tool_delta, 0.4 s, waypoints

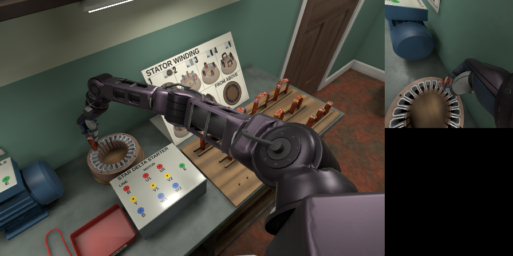R -356 559 470, 9 93 -35, -95 18 24, 0, tips 13 32 105, 14 47 105, 5 37 58, -8 35 51, -18 34 46. Base. Camera 674, -3 74 67, 100 4 0

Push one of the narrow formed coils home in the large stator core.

R500500499500500500500t500504499i500496499m500500500r500500500l500500500 B500500500
